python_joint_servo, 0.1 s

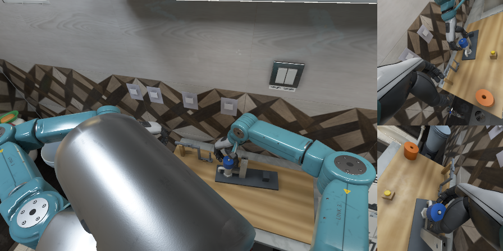R joints 85 20 -96 83 83 -61 -1, 483 -35 116, -12 -27 -96, 40 87 -29, 54, tips 15 12 124, 24 81 125, 7 81 125. L joints 94 72 -92 132 70 -56 32, 408 220 223, 0 0 -100, -83 56 0, 46, tips 15 -16 125, 24 -78 126, 7 -77 125. Torso joints 389. Base. Camera 7 -111 848, 62 29 -73, 33 -94 -9
right.servo_j([1.491, 0.342, -1.668, 1.451, 1.449, -1.060, -0.016])
right.gripper.move(0.054)
right.move_thumb(0.015, 0.012, 0.124)
right.move_index(0.024, 0.081, 0.125)
right.move_middle(0.007, 0.081, 0.125)
left.servo_j([1.639, 1.250, -1.609, 2.304, 1.214, -0.975, 0.563])
left.gripper.move(0.046)
left.move_thumb(0.015, -0.016, 0.125)
left.move_index(0.024, -0.078, 0.126)
left.move_middle(0.007, -0.077, 0.125)
torso.move(0.389)
base.move(0.000, 0.000, 0.000)

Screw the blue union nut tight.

right.servo_j([1.459, 0.296, -1.610, 1.332, 1.624, -1.150, -0.628])
right.gripper.move(0.053)
right.move_thumb(0.015, 0.013, 0.124)
right.move_middle(0.006, 0.082, 0.125)
